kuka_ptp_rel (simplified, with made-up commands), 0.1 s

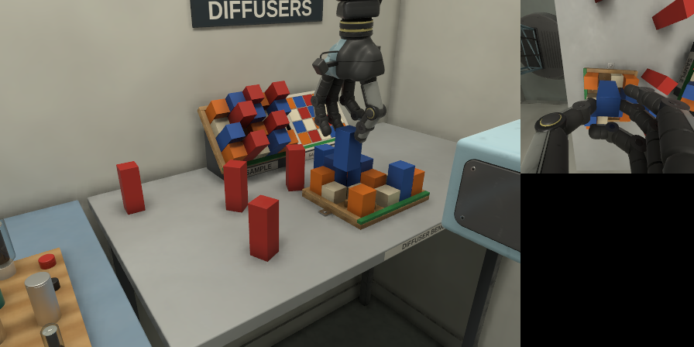R joints -21 28 -30 130 24 25 -28, 551 -55 1057, 4 -7 -100, 100 1 4, 35, tips 0 -29 177, 30 37 178, 0 29 179, -30 -17 149. Torso joints 655. Base. Camera 22 512 1286, 77 -50 -40, -55 -83 -2

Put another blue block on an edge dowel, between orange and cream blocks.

PTP_REL {A1 1.08, A2 0.64, A3 1.07, A4 0.23, A5 0.66, A6 -1.04, A7 -0.74}
GRIP(19.7)
